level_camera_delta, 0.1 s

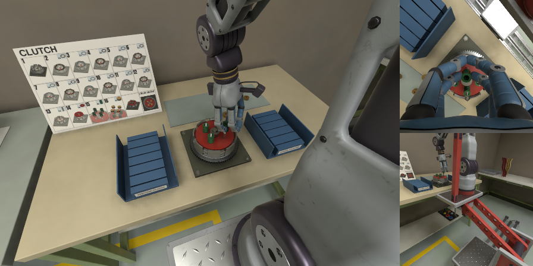R 95 376 356, 22 97 -11, -45 0 -89, 0, tips 18 -5 146, 18 7 146, -18 15 146, -18 -16 146. Base. Head -19 49. Camera 1374, 0 76 65, 100 0 0

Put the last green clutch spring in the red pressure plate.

R500516500t500508497i500488495m500488496r500512495 B500500500
